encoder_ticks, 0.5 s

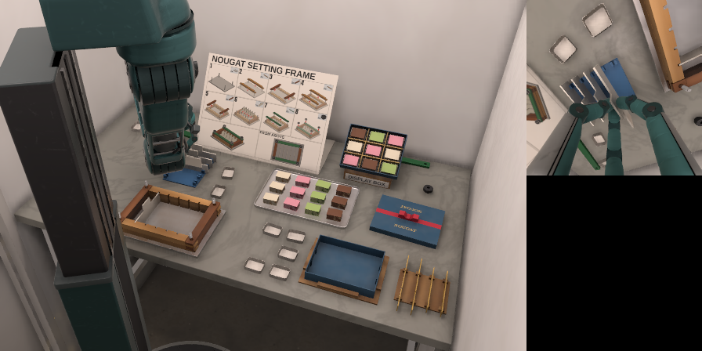R joints -98 24 84 -42 -108 -97, 88 427 99, 0 0 -100, -100 -2 0, 1, tips 0 -7 152, 10 6 152, -7 4 152. Torso joints 796. Base. Camera 119 -835 1012, 13 77 -63, 99 -17 0
928,2319,3006,1567,818,949,1,0,-7,152,10,6,152,-7,4,152,796,0,0,2048

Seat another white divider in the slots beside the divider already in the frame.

869,2166,3309,1607,880,637,0,0,-1,149,1,0,147,1,0,148,796,0,0,2048
